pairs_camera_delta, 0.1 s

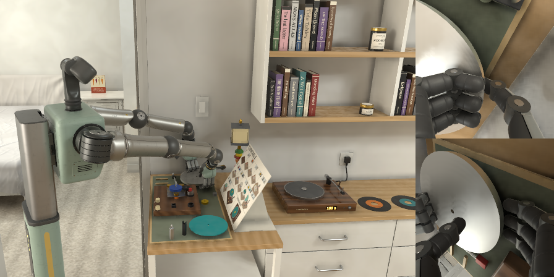R -27 228 2190, -28 60 75, 36 79 -50, 51, tips 0 -35 145, 23 32 146, 0 33 146, -23 33 147. L -104 195 2336, 3 95 32, -45 -27 85, 0, tips 0 -1 144, 23 -10 109, 0 -11 108, -23 -11 108. Base. Camera 954, 2 -95 -32

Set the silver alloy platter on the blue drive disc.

R: position x=-1 y=-1 z=+4 rotation rx=+0.1 ry=+0.0 rz=+0.0 grip=-1 thumb thumb_x=+0 thumb_y=+0 thumb_z=+0 index index_x=+0 index_y=+0 index_z=+0 middle middle_x=+0 middle_y=+0 middle_z=+0 ring ring_x=+0 ring_y=+1 ring_z=+0 | L: position x=+0 y=+1 z=+3 rotation rx=+0.3 ry=+0.1 rz=+0.0 thumb thumb_x=+0 thumb_y=-2 thumb_z=-1 index index_x=+0 index_y=+1 index_z=+0 middle middle_x=+0 middle_y=+0 middle_z=+0 ring ring_x=+0 ring_y=+0 ring_z=+0 | base forward=+0 left=+0 turn_left=+0.0
